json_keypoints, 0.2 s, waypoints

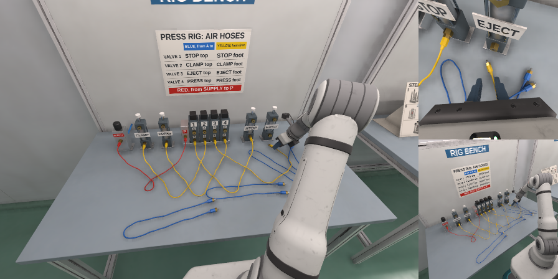R 624 -273 841, 38 17 -91, 40 -92 0, 28. Base. Head -6 40. Camera 8 141 1431, 76 -8 -64, -10 -99 0
{"arm": {"points": [578.2, -293.2, 949.6, 614.5, -250.7, 840.7, 633.7, -294.4, 840.6]}, "base": [0.0, 0.0, 0.000], "head": [-0.103, 0.697]}

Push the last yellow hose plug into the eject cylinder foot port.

{"arm": {"points": [579.0, -293.9, 949.8, 615.2, -251.0, 841.1, 635.0, -294.4, 841.0]}, "base": [0.2, 0.0, 0.000], "head": [-0.102, 0.698]}
